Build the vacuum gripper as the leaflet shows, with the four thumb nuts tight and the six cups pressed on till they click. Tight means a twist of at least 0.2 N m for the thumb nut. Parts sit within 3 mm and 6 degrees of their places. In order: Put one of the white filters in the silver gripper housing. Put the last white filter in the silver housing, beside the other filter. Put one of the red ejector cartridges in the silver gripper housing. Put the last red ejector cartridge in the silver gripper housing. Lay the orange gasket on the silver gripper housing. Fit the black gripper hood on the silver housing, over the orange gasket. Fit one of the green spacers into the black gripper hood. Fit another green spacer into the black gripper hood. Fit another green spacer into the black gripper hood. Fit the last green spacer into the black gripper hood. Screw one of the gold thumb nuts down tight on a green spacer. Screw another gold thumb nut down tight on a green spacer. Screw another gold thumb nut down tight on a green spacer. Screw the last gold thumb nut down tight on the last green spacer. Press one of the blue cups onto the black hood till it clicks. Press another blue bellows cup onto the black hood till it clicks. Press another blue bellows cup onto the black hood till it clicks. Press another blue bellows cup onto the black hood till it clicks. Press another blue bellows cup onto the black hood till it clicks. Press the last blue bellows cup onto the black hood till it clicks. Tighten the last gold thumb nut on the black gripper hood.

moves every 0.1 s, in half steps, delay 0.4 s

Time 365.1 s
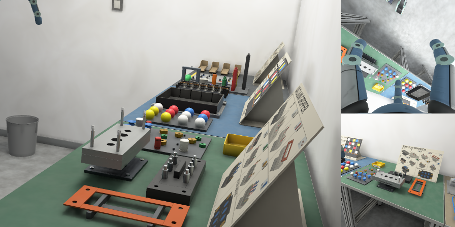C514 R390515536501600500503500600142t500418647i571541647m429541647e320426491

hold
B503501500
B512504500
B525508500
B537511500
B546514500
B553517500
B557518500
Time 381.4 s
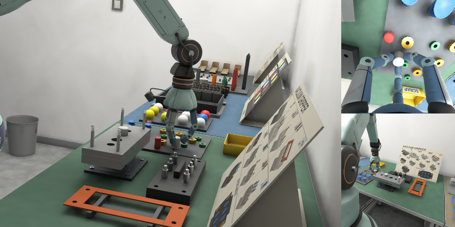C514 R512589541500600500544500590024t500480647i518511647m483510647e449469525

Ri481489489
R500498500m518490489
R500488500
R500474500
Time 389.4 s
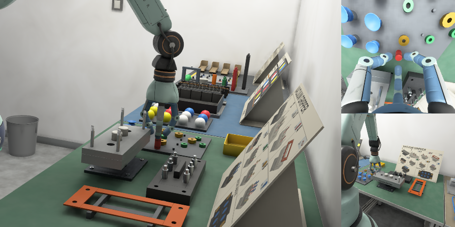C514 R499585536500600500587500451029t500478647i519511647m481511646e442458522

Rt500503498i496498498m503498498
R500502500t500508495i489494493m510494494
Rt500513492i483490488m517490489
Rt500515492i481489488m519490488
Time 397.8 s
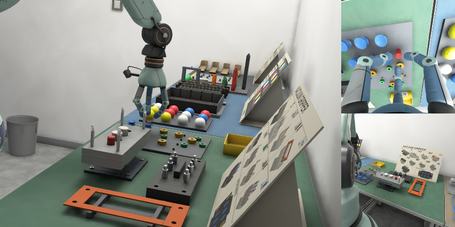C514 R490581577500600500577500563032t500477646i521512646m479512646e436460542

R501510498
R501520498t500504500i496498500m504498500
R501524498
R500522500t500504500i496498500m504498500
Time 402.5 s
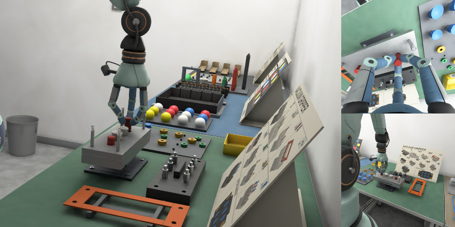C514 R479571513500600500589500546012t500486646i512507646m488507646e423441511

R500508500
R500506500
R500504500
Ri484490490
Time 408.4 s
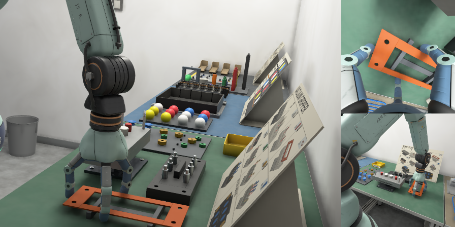C514 R473594443500600500598500478110t500436647i553530647m445531647e435460474

R500482500i497499500
R500476500
R500478500
R500486500
hold
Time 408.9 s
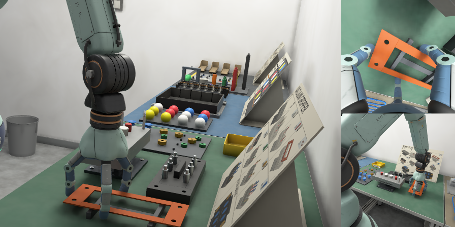C514 R473592443500600500598500478108t500436647i552530647m446530647e434459474

hold
R500498500
hold
hold
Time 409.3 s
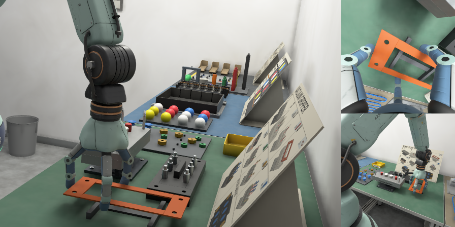C514 R473589443500600500598500478108t500436647i552530647m446530646e432457475

hold
R500492500
R502480501
R500466506498502499500
R501454508500506500500
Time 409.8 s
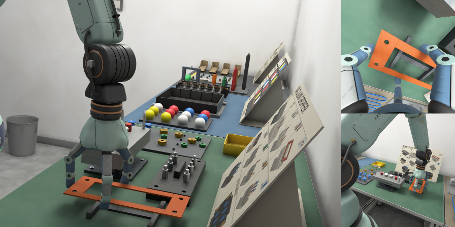C514 R473588443500600500598500478108t500436647i552530647m446530646e432457475

R503440518500512500500
R503432530500518500500
R503430545500528500500
R504434554500536500500
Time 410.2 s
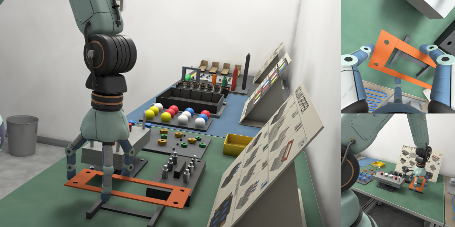C514 R473583444500600500597500477108t500436647i552530647m446530646e430454477

R504444562502540501500
R506452566502544501500
R506460566500544500500t500502500i498498500m502498500
R504468568502544501500
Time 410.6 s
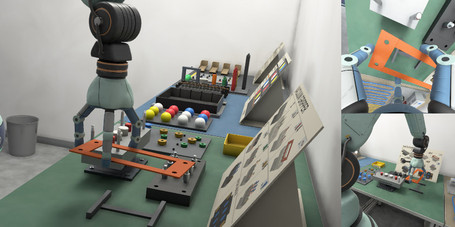C514 R474570450501600500593499463108t500436647i552530647m446531646e424445484

R506476569502546501500
R505480571500548500500
R505484571500546500500
R506486569500546500500
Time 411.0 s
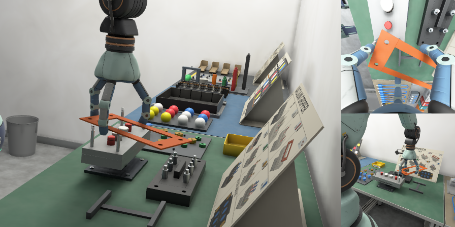C514 R475558466500600499574499433108t500436647i552529647m446530646e417439494

R507490570502546501500
R506496572503546500500
R505500571501548498500
R503502569500546500500
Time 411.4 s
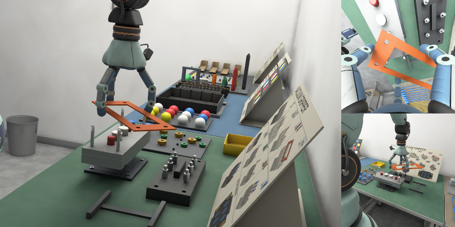C514 R476554482500600499546499411108t500436647i553529647m446530646e413436500

R506506563500542500500
R507512556500538500500
R504516546500530500500
R503518540501526498500
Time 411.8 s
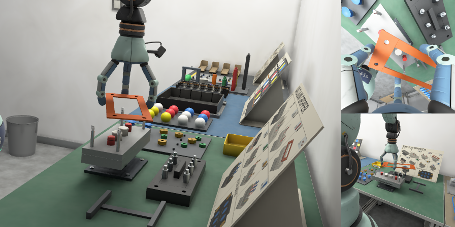C514 R478553497500600500511500401108t500436647i553529647m446530646e412435505

R502524528501518498500
R501526517502510501500
R499524507502506501500
R500522503
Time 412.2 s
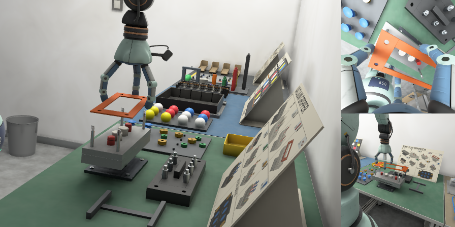C514 R479556509500600499485499401108t500436647i553529647m446530646e414435509

R500516500
R500508500
hold
hold
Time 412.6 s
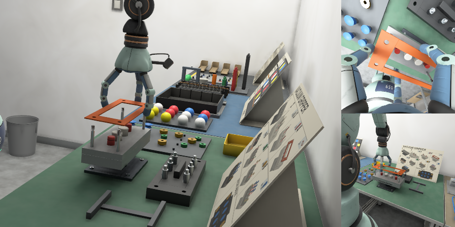C514 R479561512499600500477500403108t500436647i553529647m446530646e417437510

hold
R500504497
R500508497
R500508500
R500506500
R501504498
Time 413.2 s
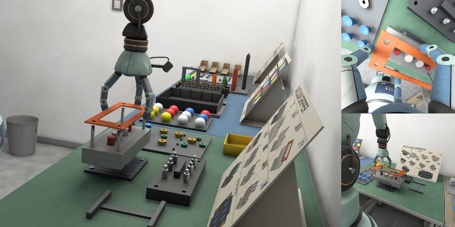C514 R479563512500600500477500403108t500436647i553529647m446530646e419438510

R501502498
R500502500
R496502502
R499502502
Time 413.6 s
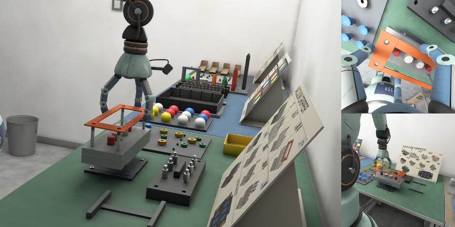C514 R479565512500600500477500403108t500436647i553529647m446530646e420439510

R503504500
hold
R500504500
hold
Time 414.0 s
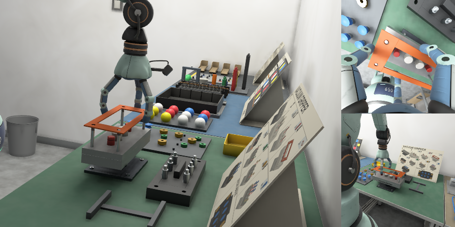C514 R479565512500600500477500403108t500436647i553529647m446530646e420439510

hold
hold
R500508500
R500518500
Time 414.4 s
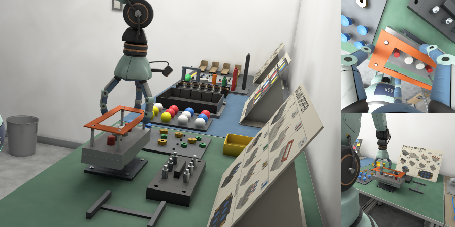C514 R479566512500600500477500403108t500436647i553529646m446530646e421439510

R500526500
R500532500
R500530500
R500526500
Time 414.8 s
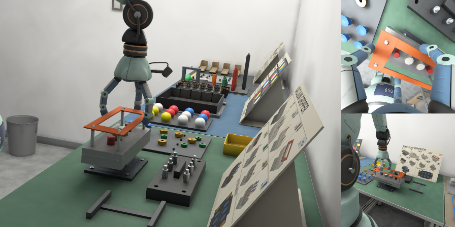C514 R479567512500600500477500403108t500436647i553529646m446530646e421440510

R500518500
R500514500t500501500i498499500
R500510500i499500500m501500500
R500506500t500499500i500501500m499501500
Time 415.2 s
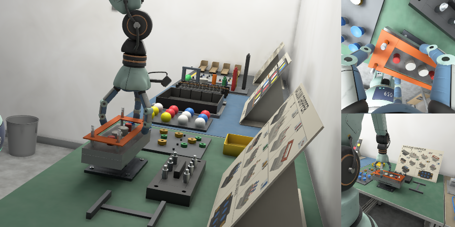C514 R479573512499600500477500403108t500437647i553529646m446530646e426443510

R500504500t500497500i502502500m498502500
Rt500495500i504503500m496503500
Rt500492500i509506500m493505500
Rt500495500i507505500m495504500
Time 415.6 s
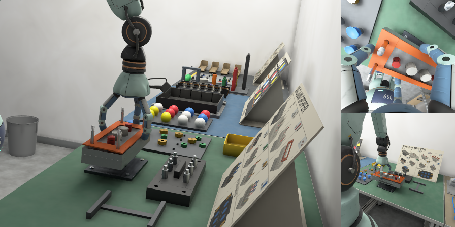C514 R479577512500600500477500403109t500436647i554529646m445530646e428444510

Rt500498500i504503500
Rm500501500
Rt500503500i497499500m503499500
Rt500503500
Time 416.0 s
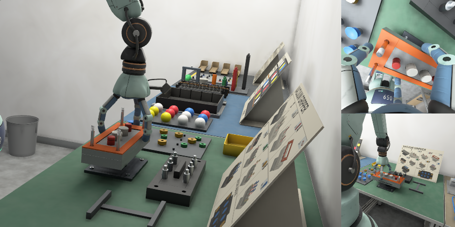C514 R479577512500600500477500403120t500431647i558532647m441533646e428444510

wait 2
Rt500498500i502501500m498501500
hold
R500496500
R500486500
R504474498
R515462495
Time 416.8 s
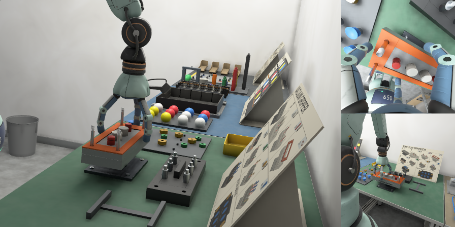C514 R479577512500600500477500403123t500430647i560535647m440535646e428444510

R535458488
R562470477
R583486469
R594502465500498500500
